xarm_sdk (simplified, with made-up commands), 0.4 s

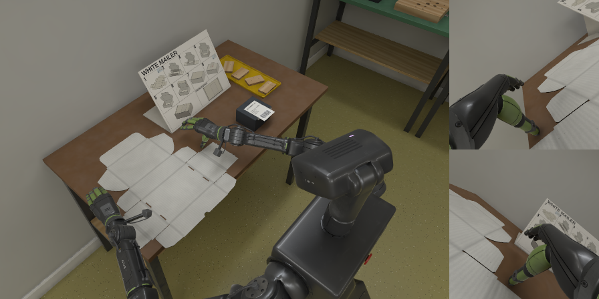R 722 -198 908, 60 14 -79, 77 17 62, 96, tips 15 -10 124, 21 106 124, 4 106 125, -13 107 122, -28 104 102. L 719 241 908, 60 -12 -79, -77 16 -62, 96, tips 15 10 124, 21 -106 124, 4 -106 125, -13 -107 122, -28 -104 102. Base. Camera -44 455 1984, 44 -49 -76, -75 -66 0
right.set_servo_cartesian([722.0, -198.1, 908.4, 142.0, -0.1, 102.8])
right.set_gripper_position(850)
right.move_thumb(14.8, -10.4, 123.6)
right.move_index(21.1, 105.7, 124.2)
right.move_middle(4.0, 106.3, 125.3)
right.move_ring(-12.5, 106.8, 121.6)
right.move_little(-28.2, 104.4, 102.2)
left.set_servo_cartesian([719.4, 240.7, 908.2, -142.0, -0.1, -101.5])
left.set_gripper_position(850)
left.move_thumb(14.8, 9.8, 123.7)
left.move_index(21.1, -105.7, 124.2)
left.move_middle(4.0, -106.3, 125.3)
left.move_ring(-12.5, -106.9, 121.6)
left.move_little(-28.2, -104.4, 102.2)
base.move(0.0, 0.0, 0.0)

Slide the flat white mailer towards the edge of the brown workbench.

right.set_servo_cartesian([674.3, -205.4, 906.1, 142.1, -0.1, 102.8])
right.move_thumb(14.9, -13.1, 122.7)
right.move_index(21.1, 105.6, 124.2)
right.move_middle(3.9, 106.2, 125.3)
right.move_ring(-12.6, 106.7, 121.6)
right.move_little(-28.2, 104.3, 102.2)
left.set_servo_cartesian([670.8, 234.2, 906.6, -142.1, 0.1, -101.5])
left.move_thumb(15.7, 13.4, 122.9)
left.move_index(21.1, -105.6, 124.2)
left.move_middle(4.0, -106.2, 125.3)
left.move_ring(-12.6, -106.9, 121.5)
base.move(-0.1, -0.1, 0.0)
